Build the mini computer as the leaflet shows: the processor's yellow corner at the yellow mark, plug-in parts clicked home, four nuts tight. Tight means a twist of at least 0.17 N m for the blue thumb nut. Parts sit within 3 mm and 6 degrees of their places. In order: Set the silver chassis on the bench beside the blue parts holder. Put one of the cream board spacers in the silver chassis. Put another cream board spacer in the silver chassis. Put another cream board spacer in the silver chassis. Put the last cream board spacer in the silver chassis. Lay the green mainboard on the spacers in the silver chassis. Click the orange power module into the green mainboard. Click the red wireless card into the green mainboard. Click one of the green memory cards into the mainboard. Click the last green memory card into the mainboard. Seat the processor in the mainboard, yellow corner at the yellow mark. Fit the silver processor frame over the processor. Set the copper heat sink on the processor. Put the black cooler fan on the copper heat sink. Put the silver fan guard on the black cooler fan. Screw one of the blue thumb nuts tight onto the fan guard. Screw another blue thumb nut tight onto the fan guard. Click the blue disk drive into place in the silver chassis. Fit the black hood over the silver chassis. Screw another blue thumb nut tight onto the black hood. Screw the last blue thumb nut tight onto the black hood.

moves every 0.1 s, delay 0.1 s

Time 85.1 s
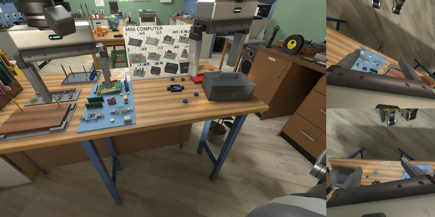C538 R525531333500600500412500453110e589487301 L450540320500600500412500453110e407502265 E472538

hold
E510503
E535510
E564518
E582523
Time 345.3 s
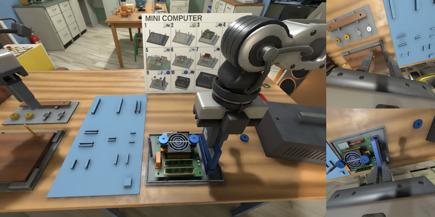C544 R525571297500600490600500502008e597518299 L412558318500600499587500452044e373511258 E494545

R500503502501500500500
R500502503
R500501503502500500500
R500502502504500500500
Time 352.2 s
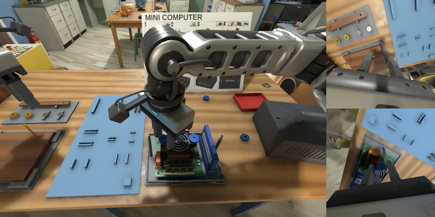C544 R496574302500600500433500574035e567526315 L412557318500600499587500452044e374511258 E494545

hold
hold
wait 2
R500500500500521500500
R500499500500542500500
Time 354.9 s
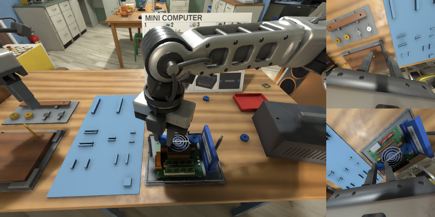C544 R496574302500600500589500454021e567520314 L412557318500600499587500452044e373511258 E494545

hold
hold
hold
R501500500500512500500
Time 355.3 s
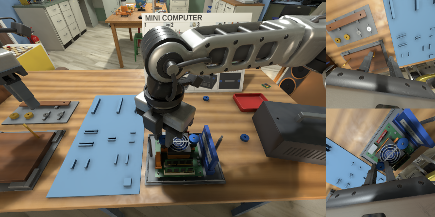C544 R496574302500600500581500441022e567519314 L412557318500600499587500452044e373511258 E494545

R501500500500521500500
R501500500500517500500
hold
hold
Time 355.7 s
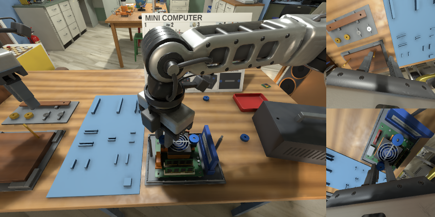C544 R496574302500600501568500426022e568519314 L412557318500600499587500452044e373511258 E494545

R500500500499501500514
R500500500499501500508
hold
hold
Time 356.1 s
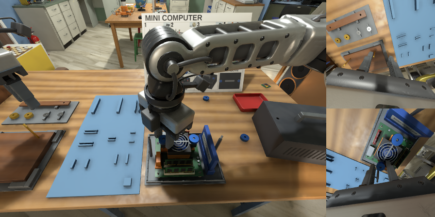C544 R496574302500600500567500426030e568519314 L412557318500600499587500452044e373511258 E494545

R500498500
R502490501500498500500
R505481504501496500500
R514475508501490500505
R525474513500483499500
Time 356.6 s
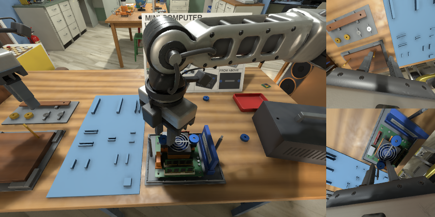C544 R497570303500600500569500428030e569517313 L412557318500600499587500452044e373511258 E494545

R536477517500476500500
R543482518500473500500
R545487517500471500505
R544489516500471499505
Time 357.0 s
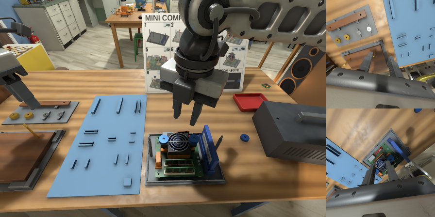C544 R511561310500600501588501453030e583516308 L412557318500600499587500452044e373511258 E494545

R544492514500471499497
R544494513500471499500
R545495511500471500500
R545495510500471500500
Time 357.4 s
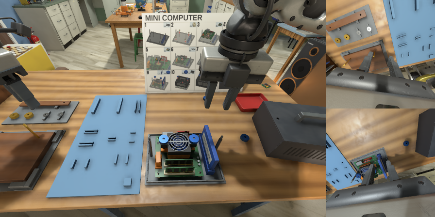C544 R530557316500600500600500494033e598519299 L412557318500600499587500452044e373511258 E494545

R545497508500471499500
R544498507500471499500e524503472
R544498504500470500500
R545498502500470500500
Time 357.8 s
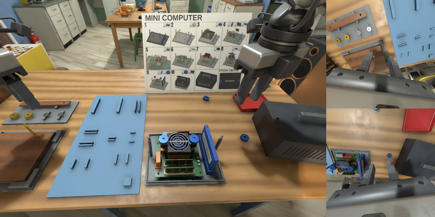C544 R549555320500600500594500535033e610523287 L412557318500600499587500452044e373511258 E494545

R546499500500471500500
R546498498500471499500
R546500496501471499500
R547501495500471500500
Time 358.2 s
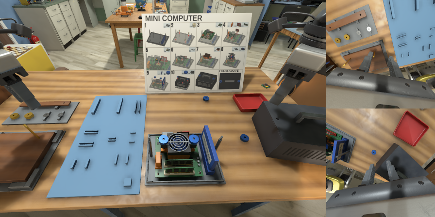C544 R569555320500600500570500571033e618525273 L412558318500600499587500452044e373511258 E494545

R545502494500472500500
R542504493500473500500
R535506493500477499500
R529508493500482499500
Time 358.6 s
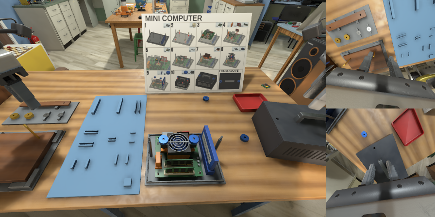C544 R588556317499600500536500593033e623527260 L412558318500600499587500452044e373511258 E494545

R519510495500488500500
R510511497500493500500
R503507499
hold
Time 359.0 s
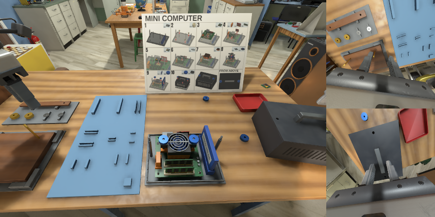C544 R597560315499600500517500599033e625528252 L412558318500600499587500452044e373511258 E494545

hold
R500500500
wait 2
R500506500
R500513500
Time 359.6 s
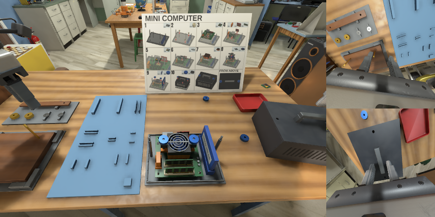C544 R597561315500600500517500599033e625528252 L412558318500600499587500452044e373511258 E494545

R500516500
R500516499
R499513500
R499509501
